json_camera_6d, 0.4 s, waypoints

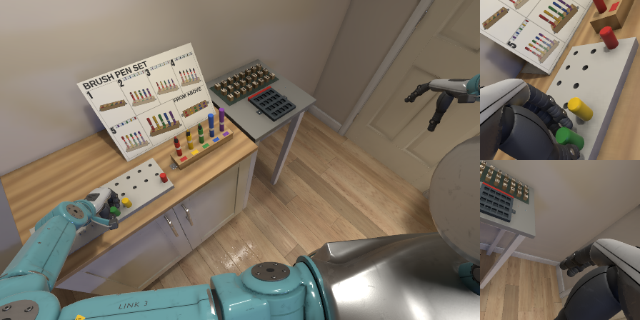R 531 -140 667, -6 56 83, -10 -83 55, 96, tips 15 -12 123, 21 106 124, 4 106 125. L -394 156 704, -5 57 82, 19 81 -55, 19, tips 15 -30 125, 24 -63 126, 6 -63 125. Base. Camera 742, 6 -56 -82
{"right": {"position": [0.531, -0.140, 0.667], "rotation": [-0.993, 0.054, -0.108, -0.105, -0.827, 0.553], "gripper": 0.096, "thumb": [0.015, -0.012, 0.123], "index": [0.021, 0.106, 0.124], "middle": [0.004, 0.106, 0.125]}, "left": {"position": [-0.394, 0.156, 0.704], "rotation": [0.981, -0.123, 0.150, 0.187, 0.815, -0.549], "gripper": 0.019, "thumb": [0.015, -0.030, 0.125], "index": [0.024, -0.063, 0.126], "middle": [0.006, -0.063, 0.125]}, "base": [0.000, 0.000, 0.000]}

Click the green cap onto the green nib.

{"right": {"position": [0.531, -0.140, 0.667], "rotation": [-0.993, 0.054, -0.106, -0.104, -0.825, 0.556], "gripper": 0.096, "thumb": [0.015, -0.012, 0.123], "index": [0.021, 0.106, 0.124], "middle": [0.004, 0.106, 0.125]}, "left": {"position": [-0.394, 0.156, 0.704], "rotation": [0.981, -0.124, 0.151, 0.187, 0.815, -0.548], "gripper": 0.000, "thumb": [0.016, -0.037, 0.123], "index": [0.023, -0.057, 0.124], "middle": [0.007, -0.059, 0.124]}, "base": [0.000, 0.000, 0.000]}
